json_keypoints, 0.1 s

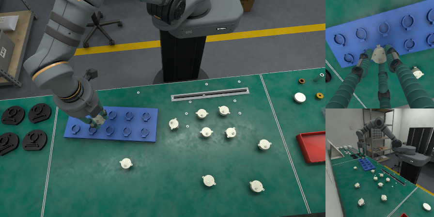R 477 -388 891, -1 1 -100, -33 94 1, 33. Base. Camera 754 -163 1528, -42 0 -91, 10 99 -4
{"arm": {"points": [477.3, -389.0, 1010.5, 485.3, -412.8, 890.2, 467.8, -362.7, 890.8]}, "base": [0.0, 0.0, 0.000]}

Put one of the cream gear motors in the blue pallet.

{"arm": {"points": [476.2, -440.2, 1009.5, 484.2, -461.8, 889.5, 468.2, -418.0, 889.6]}}
